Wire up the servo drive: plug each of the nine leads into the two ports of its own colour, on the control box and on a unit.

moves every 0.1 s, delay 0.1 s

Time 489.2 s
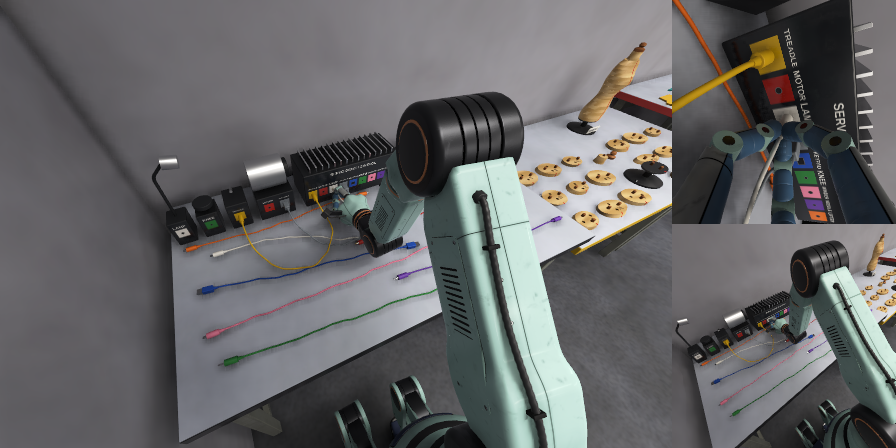C548 R502638403459524588559433545002t500489648i506502646m491504647e532542316

R499504507t500509494i502506502m506501497
R498504506t500511493i502507503m507500496
R497504506t500513493i502508504m508498496
R496503506t500513493i500506504m509495495
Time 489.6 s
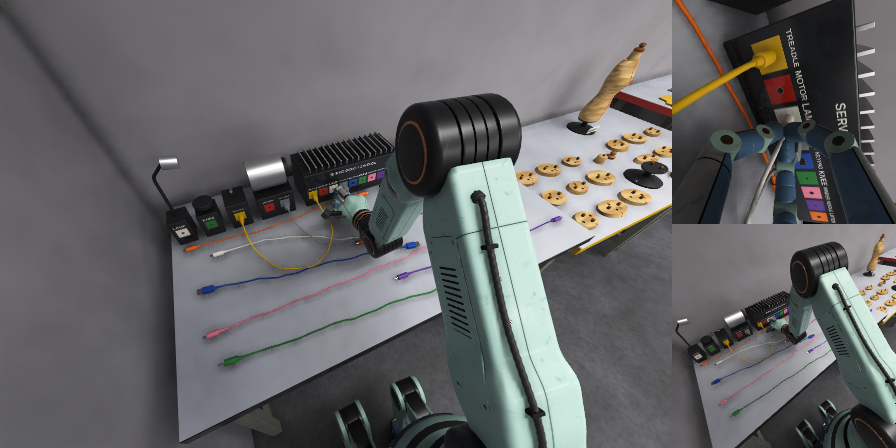C548 R502638403459523588559433545003t500491646i507504645m492507647e532543317

R496502507
R497501507
R497500507
R498500507
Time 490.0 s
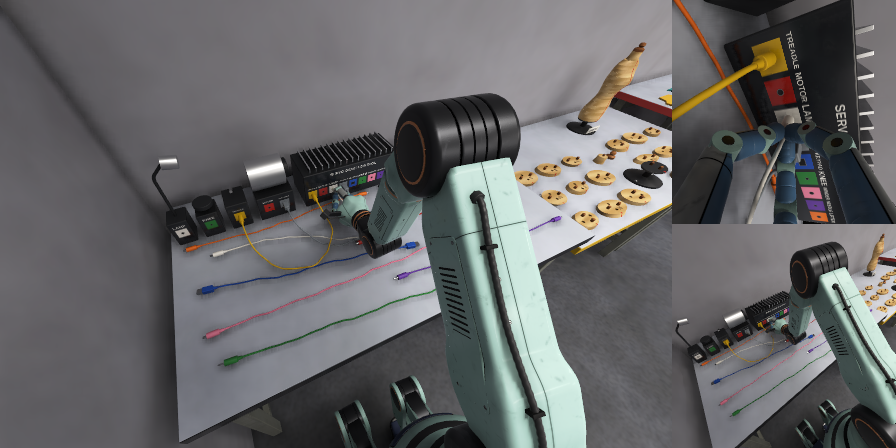C548 R501638403459523588559433545002t500492646i506505646m491508647e532543317

R499500508
R500501508t500499502m504494499
R500502508m506491498
R500504508t500500502m508489497
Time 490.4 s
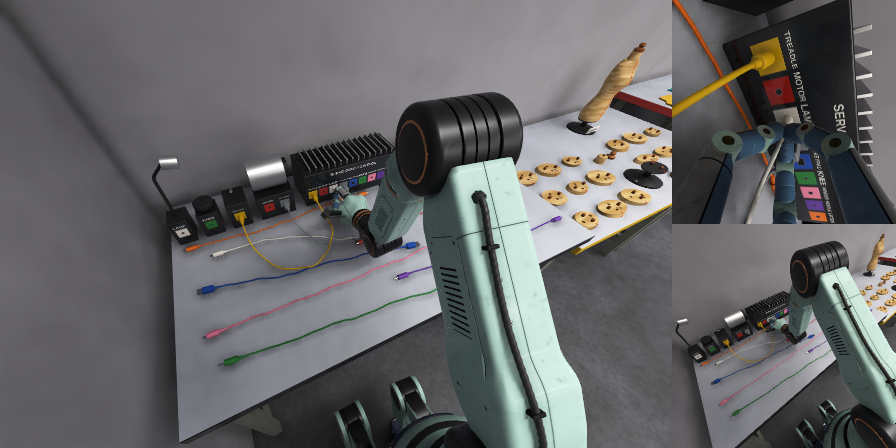C548 R502638403459524588559433545003t500490647i505504646m490506648e532542317

R498505508t500504499m511489494
R497506508t500507497m512490492
R496505508t500510494m512491491
R495504508
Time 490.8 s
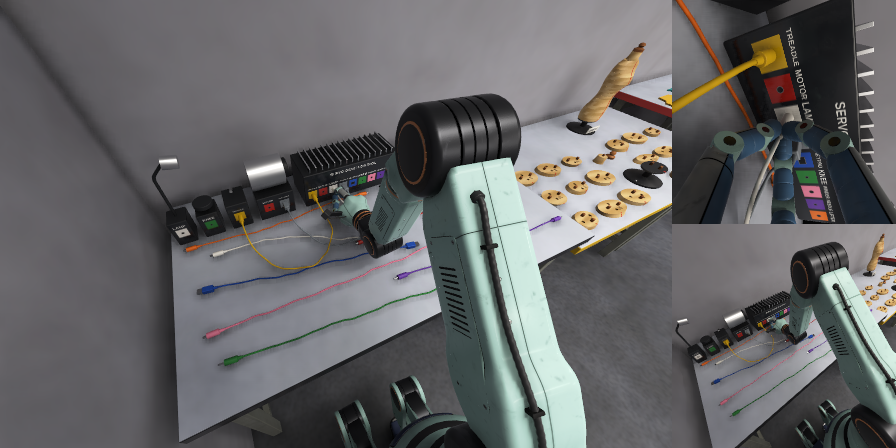C548 R502638403459523588559433545002t500489649i507503647m492504648e532543317

R495503508
R496502509
hold
hold
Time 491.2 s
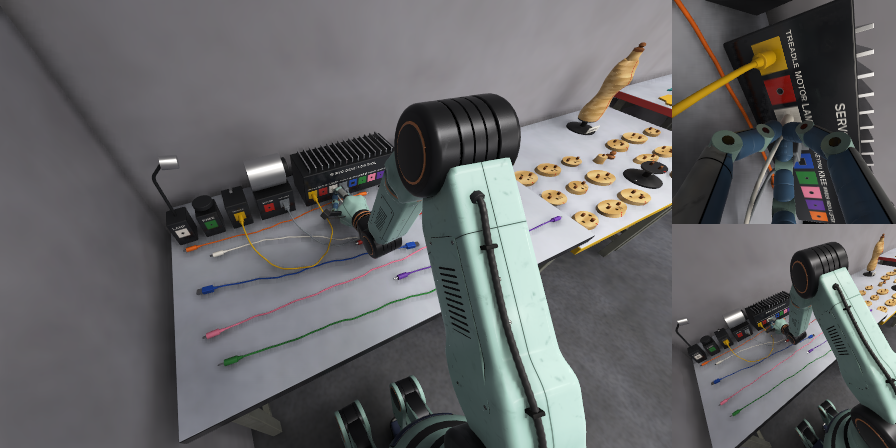C548 R501638403459523588559433545002t500490648i506503646m491505648e532543317

Rt500504498m503499498
Rt500506497i501506503m504498497
Rt500508496m506498496
Rt500510495m509496494
Rt500511494m512494493
R498503507t500512494m514492493
